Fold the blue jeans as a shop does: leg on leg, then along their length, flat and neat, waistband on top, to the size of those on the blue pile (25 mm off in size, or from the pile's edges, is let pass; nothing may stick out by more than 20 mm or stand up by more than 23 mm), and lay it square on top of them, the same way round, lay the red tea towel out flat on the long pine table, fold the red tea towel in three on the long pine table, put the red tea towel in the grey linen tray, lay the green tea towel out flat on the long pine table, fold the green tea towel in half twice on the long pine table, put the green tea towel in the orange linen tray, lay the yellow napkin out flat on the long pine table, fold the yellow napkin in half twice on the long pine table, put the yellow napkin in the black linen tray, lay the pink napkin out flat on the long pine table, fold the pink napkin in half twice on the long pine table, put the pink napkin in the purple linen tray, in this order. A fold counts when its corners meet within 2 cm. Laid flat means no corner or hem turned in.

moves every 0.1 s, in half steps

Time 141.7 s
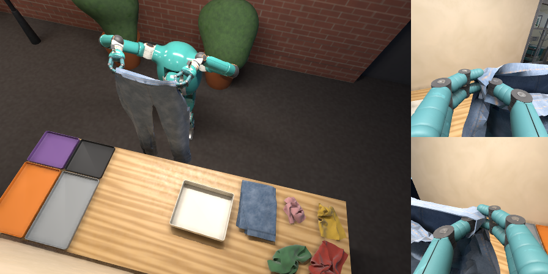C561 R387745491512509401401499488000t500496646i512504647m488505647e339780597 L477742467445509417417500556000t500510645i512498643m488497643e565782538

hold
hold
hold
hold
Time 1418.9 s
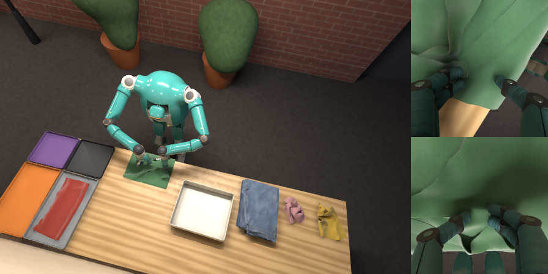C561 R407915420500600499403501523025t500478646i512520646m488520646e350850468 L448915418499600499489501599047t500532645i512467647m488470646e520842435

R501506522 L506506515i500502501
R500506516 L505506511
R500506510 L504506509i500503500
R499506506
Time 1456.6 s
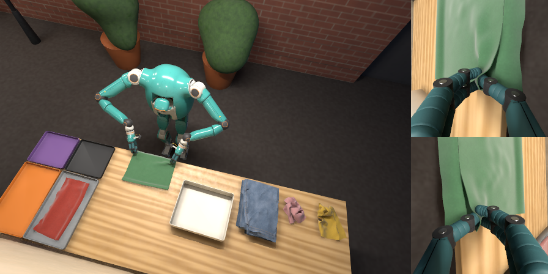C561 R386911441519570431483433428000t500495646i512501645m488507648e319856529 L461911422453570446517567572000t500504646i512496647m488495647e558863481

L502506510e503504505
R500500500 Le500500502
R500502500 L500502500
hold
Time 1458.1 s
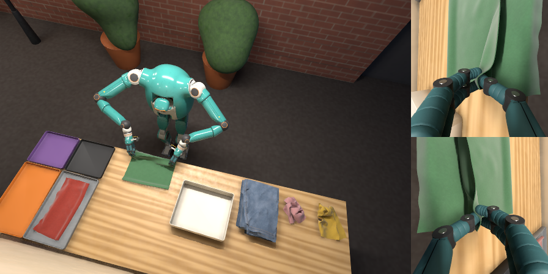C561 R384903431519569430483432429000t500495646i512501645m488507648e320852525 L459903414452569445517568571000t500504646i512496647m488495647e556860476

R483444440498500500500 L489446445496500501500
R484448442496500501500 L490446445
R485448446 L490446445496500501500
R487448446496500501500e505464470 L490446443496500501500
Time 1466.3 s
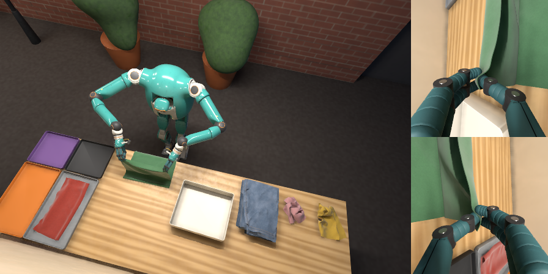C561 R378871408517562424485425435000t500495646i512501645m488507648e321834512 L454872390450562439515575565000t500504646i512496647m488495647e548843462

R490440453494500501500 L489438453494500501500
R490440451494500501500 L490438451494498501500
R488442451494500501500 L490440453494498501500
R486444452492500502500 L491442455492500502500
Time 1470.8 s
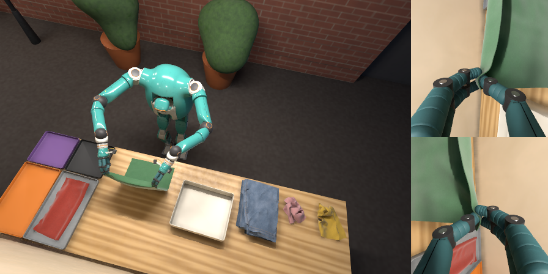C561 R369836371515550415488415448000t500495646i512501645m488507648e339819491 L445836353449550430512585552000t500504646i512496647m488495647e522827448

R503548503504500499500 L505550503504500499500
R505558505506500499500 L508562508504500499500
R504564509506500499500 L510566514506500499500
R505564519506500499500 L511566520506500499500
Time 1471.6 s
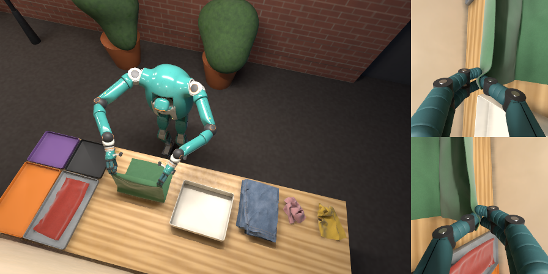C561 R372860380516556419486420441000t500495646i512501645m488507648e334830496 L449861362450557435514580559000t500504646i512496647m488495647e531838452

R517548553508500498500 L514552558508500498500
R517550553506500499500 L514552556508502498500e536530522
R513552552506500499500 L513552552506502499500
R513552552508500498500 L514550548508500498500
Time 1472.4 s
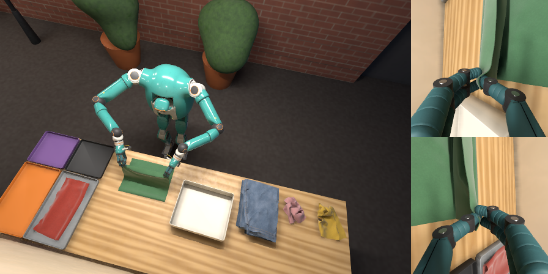C561 R379883403517564425484427434000t500495646i512501645m488507648e325840508 L455883385451564441516573567000t500504646i512496647m488495647e545848462

R511552553510498498500 L510554549508500498500
R510554549508500498500 L511554545510500498500
R509556545508500498500 L512556542510500498500
R511556543510500498500 L512556542510500498500
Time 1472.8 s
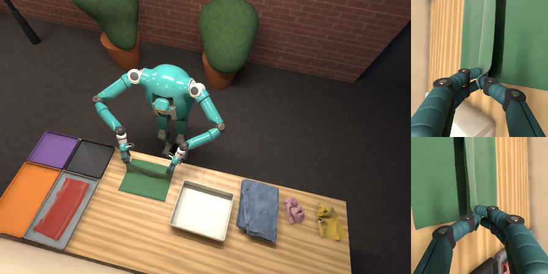C561 R381894414519568429483431429000t500495646i512501645m488507648e323845513 L458895395452569445517568571000t500504646i512496647m488495647e549853466

R511554543510500498500 L511556545510500498500
R511550536508500498500 L508550539508500498500
R507542529508500498500 L504542534506500499500
R505532521 L502530524504500499500
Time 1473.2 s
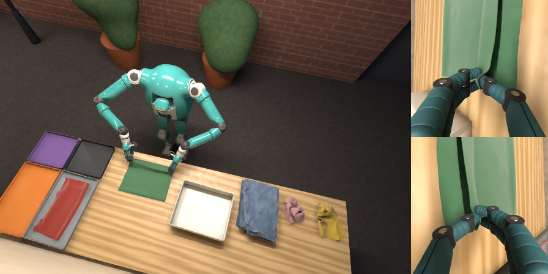C561 R383905422520572434482436425000t500495646i512501645m488507648e323849516 L459906404453572449517564575000t500504646i512496647m488495647e551857470

R504522516 L499520515
R502510508502500500500 L499510506502502500500
hold
L500500498500500500500
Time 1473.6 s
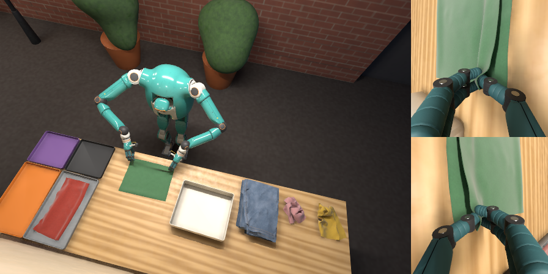C561 R383908424520573435482437424000t500495646i512501645m488507648e323851517 L459909406453573451518563576000t500504646i512496647m488495647e552858471

R500502500
hold
hold
R500502502 L501502504
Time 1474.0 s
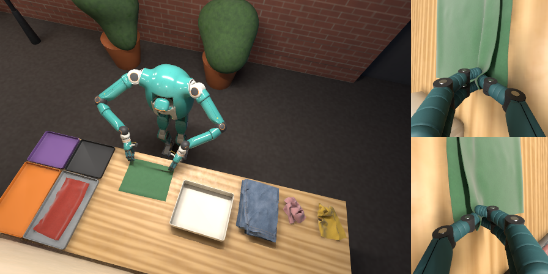C561 R383908424520573435482437424000t500495646i512501645m488507648e323851517 L459909406453573450518563576000t500504646i512496647m488495647e551858471

R499506504 L501506506
R500510508 L502510508502500500500
R500512510502500500500 L501512512
R503514512 L501512514502500500500
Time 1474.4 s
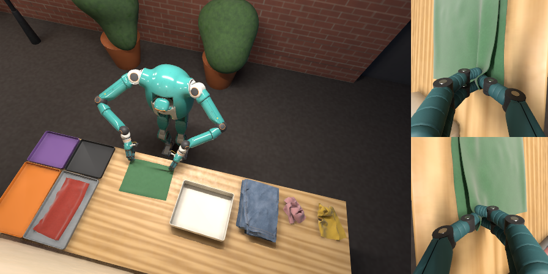C561 R383910426520574435482438424000t500495646i512501645m488507648e323852518 L460911408453574451518562576000t500503646i512496647m488495647e552859472

R503514512502500500500 L501512514
R504512509 L500512510
R504508507 L499510506
hold
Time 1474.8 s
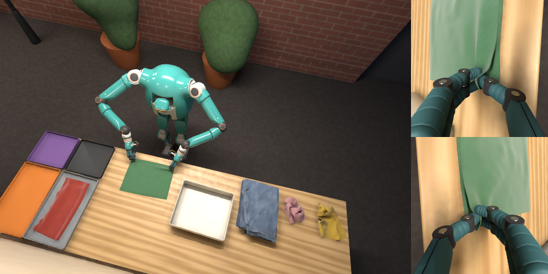C561 R384913428520574436482439423000t500495646i512501645m488507648e323853519 L460913410453574451518562576000t500503646i512496647m488495647e552860473

hold
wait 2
R498494492t500524485i500487492m500480489 L499494494t500477485i500517490m500519490
R497490486t500507493i500501498m500495495 L497488486t500494494i500503496m500504496
R494490485t500487498i500518501m500511498 L496490483t500514499i500486500m500487499
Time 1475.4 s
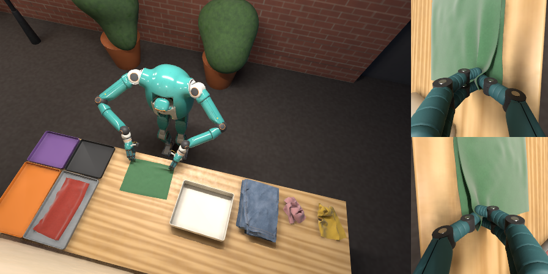C561 R384912426521574436482438423000t500495646i512501645m488508647e323852518 L459912409453574451518562576000t500504645i512495646m488495647e552860472

R495494489t500480500i500521502m500517500 L499494486t500521500i500480500m500481500
R499498496t500477501i500524502m500519501 L500498498t500523501i500479501m500479500
R503500505t500487501i500513501m500511501 L502500508t500513501i500488501m500488501
R503502514t500496500i500505500m500504500 L503502514i500496500m500496500
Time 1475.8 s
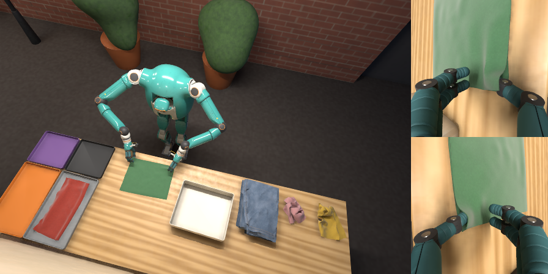C561 R384911425521574436482439423034t500474645i512525647m488525647e323852517 L459911408453574451518562577034t500526645i512475646m488475646e551859472

R502500516 L506500517t500499500
R502500518 L507500521t500499500
R505500521t500501500 L505500521
R506494523 L506494523
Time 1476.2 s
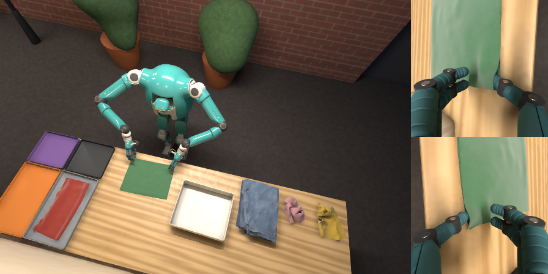C561 R384911429520574436482439423034t500474645i512525646m488525647e322852520 L460911412453574451518562576033t500526646i512475646m488475647e554859474

R506488523 L506488525
R506486525 L506486525
R506488523 L506488523
R503494514 L504494516
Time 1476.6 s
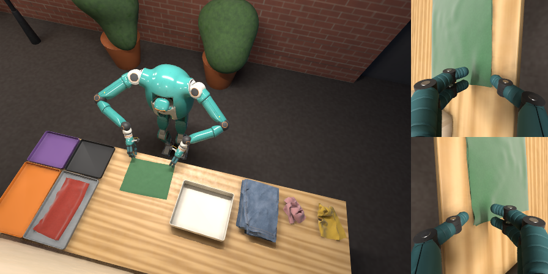C561 R386908434520574436482438423034t500474645i512525646m488525647e320851523 L462909417453574451518562576033t500526646i512475646m488475647e557858476

R503498505
hold
hold
R500496490t500504500i500496500m500496500 L495496497502500500500t500496500i500504500m500504500
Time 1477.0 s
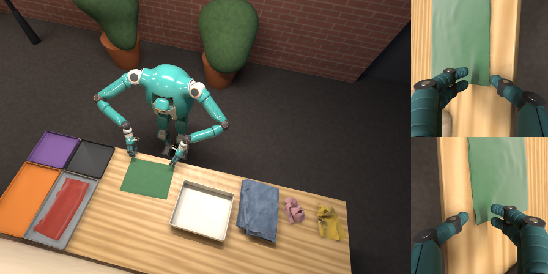C561 R386908435520574436482439423034t500474645i512525646m488525647e320851523 L462909418453574451518562576033t500526646i512475646m488475647e557858476

R501490477t500505500i500495500m500495500 L488492495t500495500m500505500
R501486463502500500500t500505500m500495500 L481488490502500500500t500495500i500504500m500505500
R500482451t500504500i500495500m500495500 L478484485504500499500t500496500i500504500m500504500
R499478436502500500500t500506498i500496499m500495499 L473482484504500499500t500494498i500504499m500504499
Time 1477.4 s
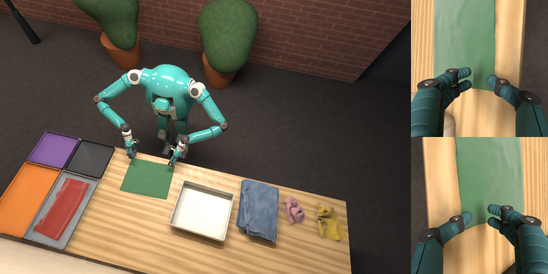C561 R386905428521574437482439423023t500480645i512520646m488520647e322849517 L458906416454575453518560578023t500520646i512480646m488480647e554858473

R498480426504500499500t500501500i500498500m500498500 L469482483504500499500t500499500i500502500m500502500
R497486420t500504499i500497499m500496499 L469488481504500499500t500496499i500503499m500504499
R496492417502500500500t500498501i500500501m500501500 L468492479504500499500t500502501i500500501m500500501
R499498412 L468498479
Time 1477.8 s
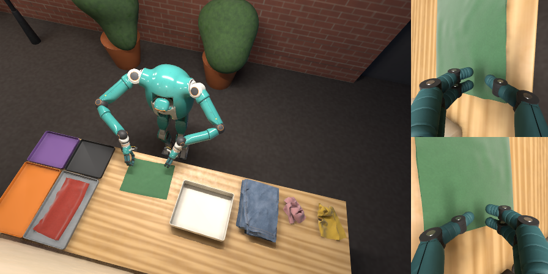C561 R386902411521576438481441421016t500483645i512517646m488516646e329846506 L452903412454577455519558580017t500517645i512483646m488484646e547857467

R501502405t500498501 L466502478
R500508401 L464506478
R497510404 L464506480
R494512419 L469506483
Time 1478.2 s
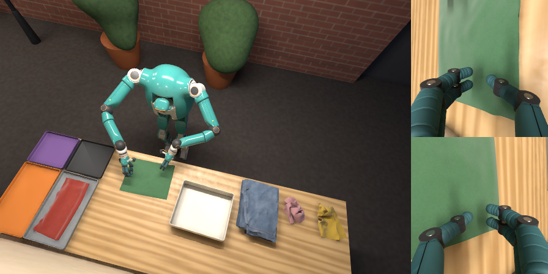C561 R386904390521576439481442421020t500481646i512518647m488518646e343846493 L444904407454577455519557580020t500519645i512482647m488482647e539859463

R495516439 L477510489e472514497
R497522464 L486516493
R501526485 L495522497
R501532498 L500528500
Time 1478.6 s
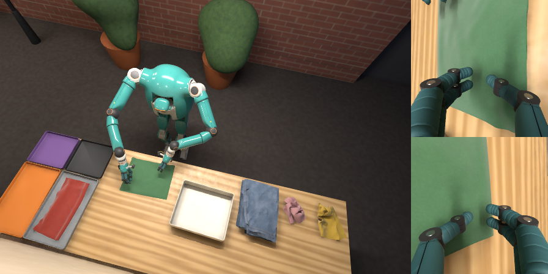C561 R385908381521576438481441421020t500481646i512518647m488518646e353847487 L441908405454577455519557580020t500519645i512482647m488482647e535861463

R500528498 L500528500
R500516498 L500518500
hold
hold
hold
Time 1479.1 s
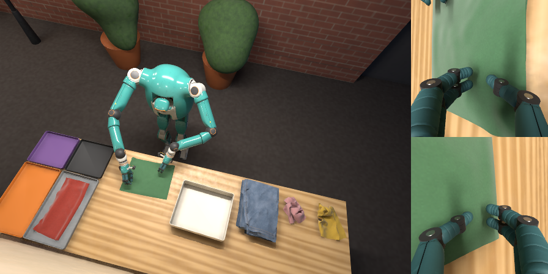C561 R385912381521576438481441421020t500481646i512518647m488518646e355849487 L440912405454577455519558580020t500519646i512482647m488482647e534863464

hold
R500502500 L500502500
hold
R502502500 L500502500
R502502500 L500502500
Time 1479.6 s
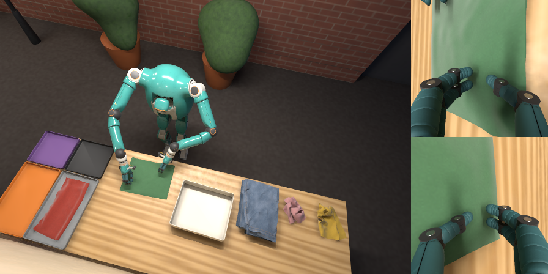C561 R385912381521576438481441421020t500481646i512518647m488518646e355850487 L441912405454577455519558580020t500519646i512482647m488482647e534863464

R500504500 L498504500
R500504500
hold
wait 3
L500502500
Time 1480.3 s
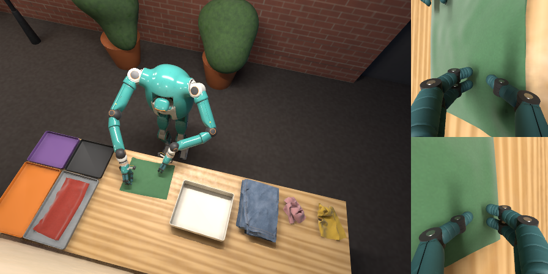C561 R385913381521576438481441421020t500481646i512518647m488518646e355850487 L440912405454577455519558580020t500519646i512482647m488482647e534864464

R500502500
R502504500 L500504502
hold
L498504500
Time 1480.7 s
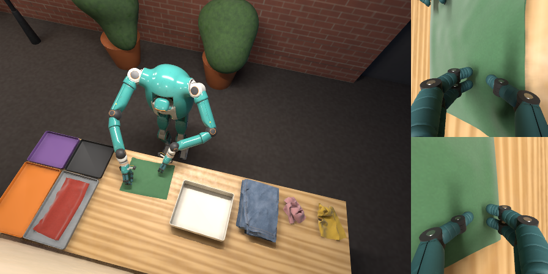C561 R386913380521576438481441421019t500482645i512518647m488518646e356850487 L440913406454577455519558580020t500519645i512482647m488482647e534864464

R500504500
Rt500498500
hold
R500502500t500497501
Lt500502501
hold
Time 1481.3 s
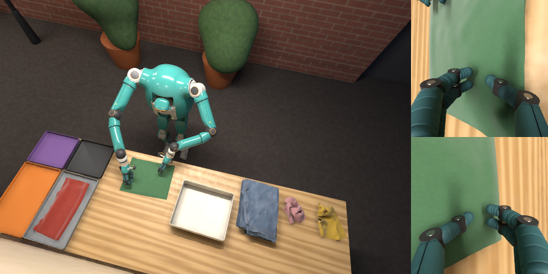C561 R386913381521576438481441421018t500483645i512518647m488518646e356850487 L440913406454577455519557580019t500518645i512482647m488482647e534864464

R499502502t500496501 L503502495t500503501
R496502507t500496502 L505502488
R491502513t500495502 L508502482
R488504517502500501500 L510504475t500504501
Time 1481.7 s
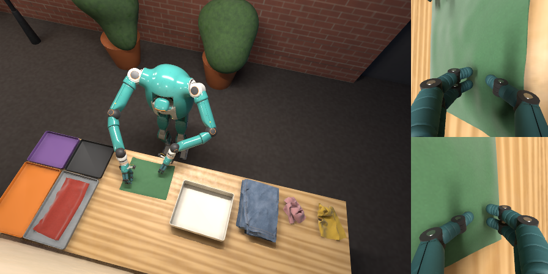C561 R385913382521576438481441421019t500482645i512518647m488518646e353850488 L441913403454577455519557580019t500518645i512482647m488482647e534863464

R488506519 L512504472
R493506520t500495501 L512506472
R493506522 L509506471
R495504522t500494502 L509506471
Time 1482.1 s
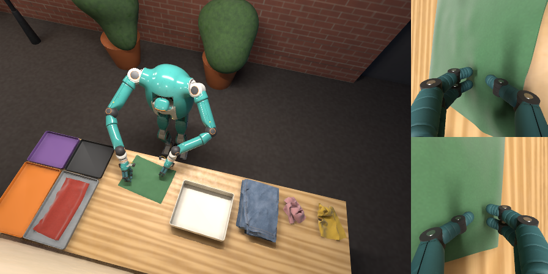C561 R383913387521576439482441421018t500483645i512518647m488518646e349850491 L443913398454577455519557580019t500518645i512482647m488482647e533862463

R497504521 L507506469t500505502
R499504523t500493502 L507506469
R500506525 L507506469
R500504525 L505508472
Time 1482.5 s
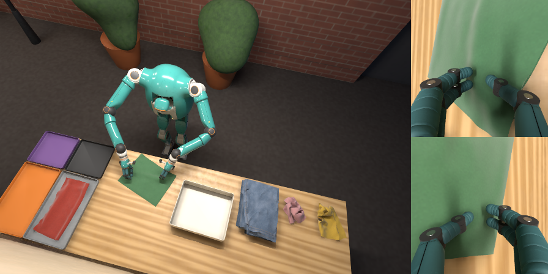C561 R383913392521576438482441421019t500482645i512518647m488518646e344850494 L444913392454577455519557580019t500518645i512482647m488482647e532860461

R501504520t500493502 L503508477t500505502
R501504514 L502506483
Rt500493502 L503506489t500506502
hold
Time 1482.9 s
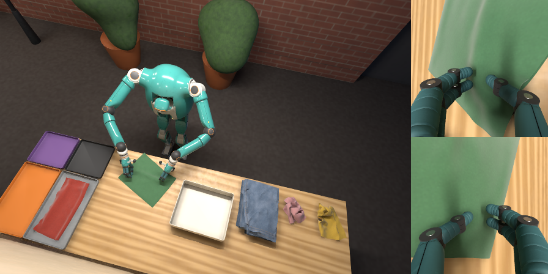C561 R384913394521576439482441421020t500481645i512518647m488518646e342850496 L444913389454577455519557580020t500518645i512482647m488482647e530859460

hold
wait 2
L503508497501500498500
R499504502504500499500 L505506495503500497500
R499506504506500499500 L505506488506500499500t500506502
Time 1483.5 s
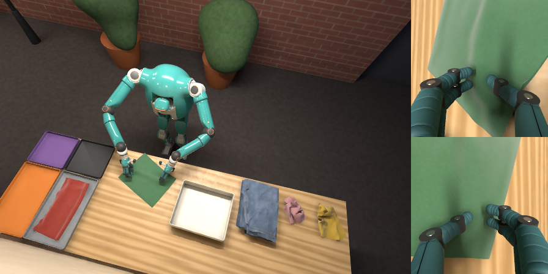C561 R384913394521577440482443420020t500481646i512518647m488518646e342850496 L444913389455578457519556581020t500519646i512482647m488482647e530859459

R500506508508500498500t500493501 L506506484508500498500
R503506514512500497500 L505508480509500496500
R504504517516500496500 L504508476511500495500t500505501
R505504521514500497500 L502508473511500495500
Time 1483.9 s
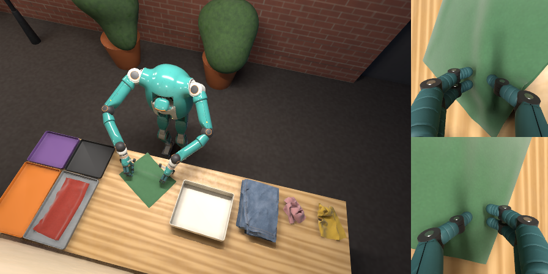C561 R385913397523581446480450416021t500480645i512518647m488518646e342849495 L445913385456582463520549585022t500520646i512482647m488482647e526856457

R506504525510500498500t500494502 L499508469507500496500t500504501
R512504530 L496508468
R517502535504500499500t500495502 L496506466502500500500t500503501
R519502536 L494506467
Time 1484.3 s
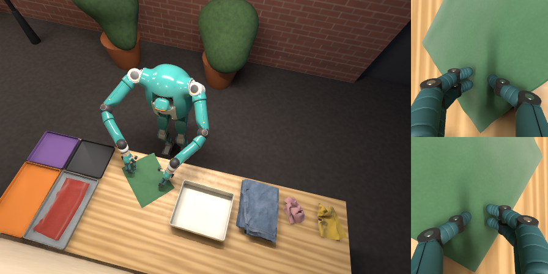C561 R388913404524583449480453414023t500478646i512518647m488518646e339848497 L444913378456583466521546586022t500521646i512482647m488482647e519854454

R519502534t500497501 L490506469t500502501
R523502534t500498501 L489506474
R524500531t500499501 L490506476t500501501
R524500529 L486504479
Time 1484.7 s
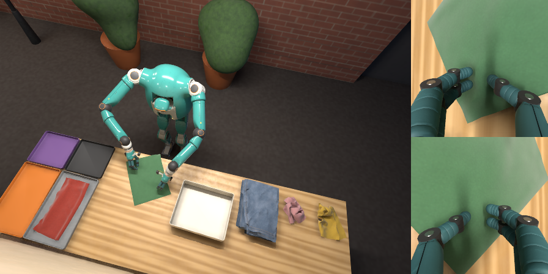C561 R392912411524583449480453414023t500478647i512518647m488518646e336848500 L441913373456583466521546586021t500520646i512482647m488482647e511853453

R524500529t500501500 L485504479
R526500529 L483504482t500501500
R528500528t500502499 L484502485
R531502525t500502499 L482502486
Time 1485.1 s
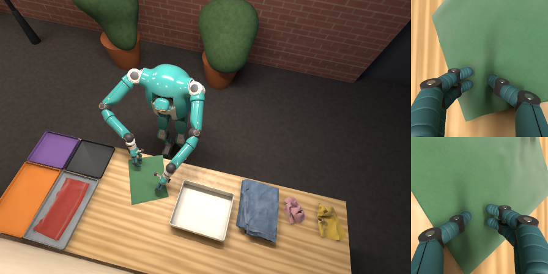C561 R398912417524583449480453414022t500479646i512518647m488518646e335849501 L438913369457583466521546586022t500520646i512482647m488482647e504851452

R532504523t500502499 L479502489
R530504521 L479502491t500499500
R527504518 L482502492t500499500
R522504515 L484500494
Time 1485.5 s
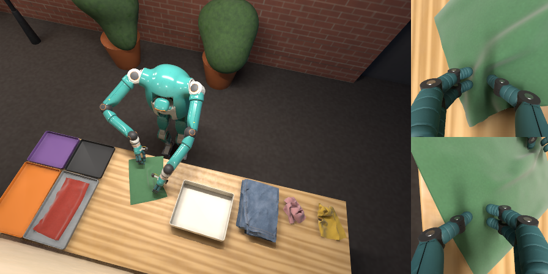C561 R404913422524583449480453414021t500480646i512518647m488518646e336851501 L434913367457583466521547586021t500520646i512482647m488482647e496849452

R516504508 L488502495
R510504506 L495502497
R505504503 Lt500499500
hold
L500502500
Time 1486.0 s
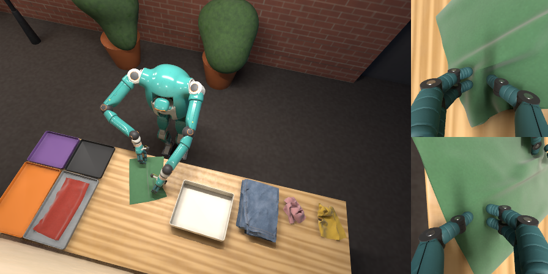C561 R406913423524583449480453414019t500482645i512518647m488518646e337852501 L433913367457583465521547586020t500519646i512482647m488482647e492848452

hold
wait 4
L498504500
R502504500 L498506500
hold
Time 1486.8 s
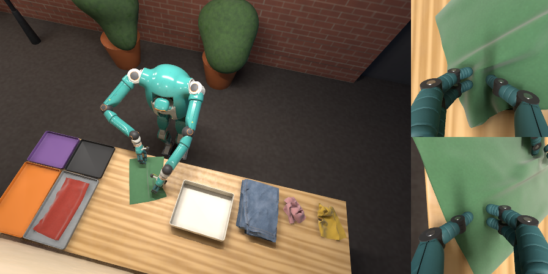C561 R406913423524583449480453414019t500482645i512518647m488518646e337852501 L432913367457583465521547586019t500518645i512482647m488482647e491848452

R500504500t500498501 L500506500t500501500
hold
L500504500
Rt500497501 Lt500503501
hold
Rt500496501 Lt500504501
hold
Rt500496502
Rt500496502 Lt500505502
Rt500495502
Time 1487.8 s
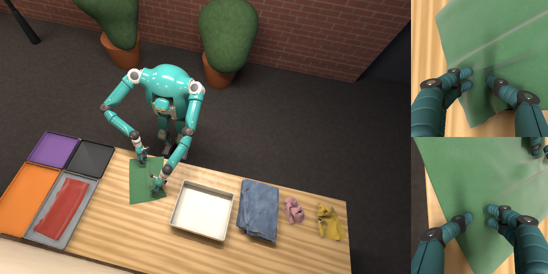C561 R406913423524583449480453414019t500482645i512518647m488518646e337852501 L432913367457583465521547586019t500518645i512482647m488482647e491849452

R500504500500502502500 L500504500
R500504500500504502500
R500504500500506500500
R502504500500508500500 Lt500505502
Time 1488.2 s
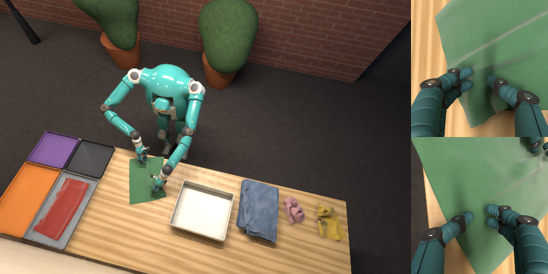C561 R406913423522583449477453415019t500482645i512518647m488518646e337853501 L432913367457583465521547586019t500518645i512482647m488482647e491848452

R502504501500508500500t500494501
R502504501500508500500 Lt500506502
R503502503500510500500 L498504500t500506501
R503502503500510500500
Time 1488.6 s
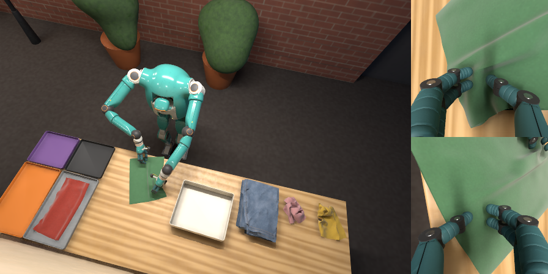C561 R407913423518583447471453416020t500481645i512518647m488518646e338854500 L432913367457583465521547586020t500519645i512482647m488482647e491848452

R505504503500510500500 Lt500506501
R505504505500508500500 L498504500
R506504507500508500500t500495502 L496504501500498500500
R505502505500510502500
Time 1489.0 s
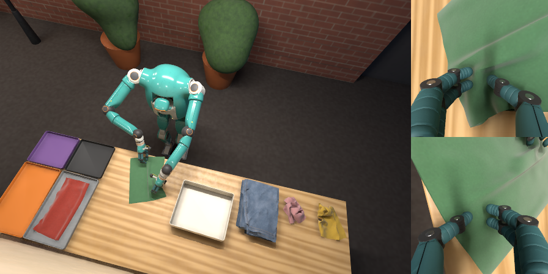C561 R407913424515583446466453419020t500481645i512518647m488518646e339855500 L432913367457583465520547586021t500520645i512482647m488482647e491848452

R506502507500510502500 L499504502
R508504506500510500500 L499504502
R508504506500510500500t500496501 L496504501
R508504508500508500500t500496501 L494504501t500504502
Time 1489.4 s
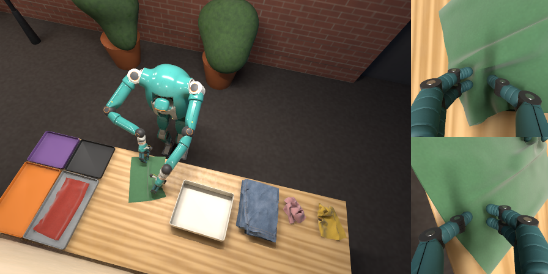C561 R409913425510583445461452421021t500480646i512518647m488518646e341857500 L431913367457583465520547586022t500520645i512482647m488482647e491848452

R510504508502506500500
R513502509502506500500 L493504504t500503502
R517502512t500496501 L489504505
R520502514 L487504507
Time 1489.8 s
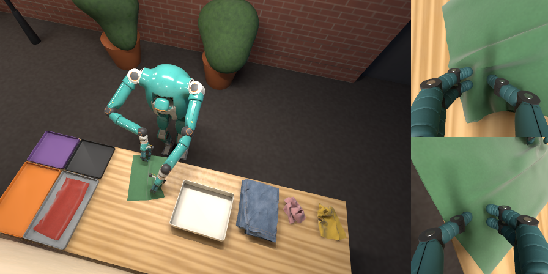C561 R412913427509583445458453422021t500480646i512518647m488518646e343858499 L430913368457583465520547586021t500520646i512482647m488482647e490848452

R520502516t500497501 L485504508t500503501
R520502516 L487504507
R520500516 L486502510t500502500
R520500514t500498501 L488502509
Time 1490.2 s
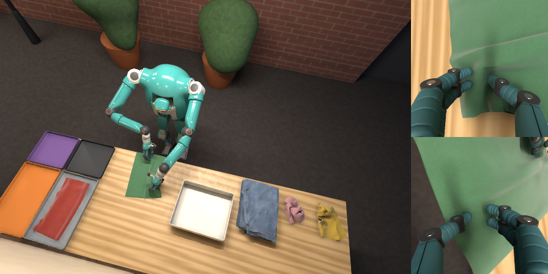C561 R416913431509583445458453422021t500480646i512518647m488518646e345859498 L427913369457583465520547586022t500520646i512482647m488482647e490849452

R517500510 L490502509t500501500
R512502507 L494502508
R508502506t500499500 L495502505
R505502505 L497502503
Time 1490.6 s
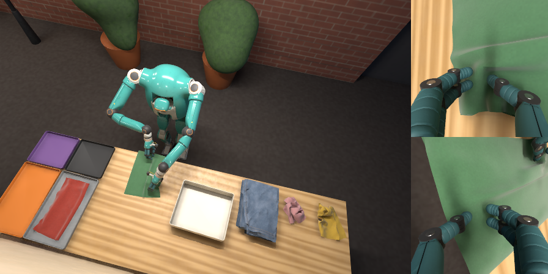C561 R418913432509583445458453422021t500480646i512518647m488518646e346860498 L426913371457583465520547586021t500520646i512482647m488482647e491849452

Rt500499500 Lt500501500
R500500500t500499500 Lt500500499
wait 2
Rt500499500 Lt500499501
R500494500t500491500i500508500m500508501 L500494502t500508501i500492500m500491500
